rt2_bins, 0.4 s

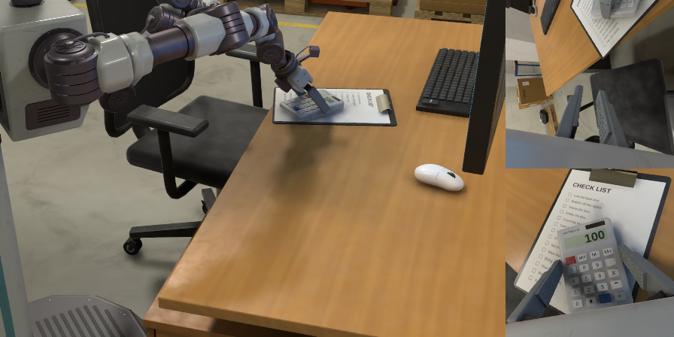R 764 14 28, 60 2 -80, 2 -100 0, 99. L 643 223 148, 74 -2 -67, -67 1 -74, 24. Camera -318 -1574 913, 43 76 -50, 87 -49 0

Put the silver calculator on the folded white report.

0 128 128 127 127 127 128 0 128 128 128 128 128 128 196
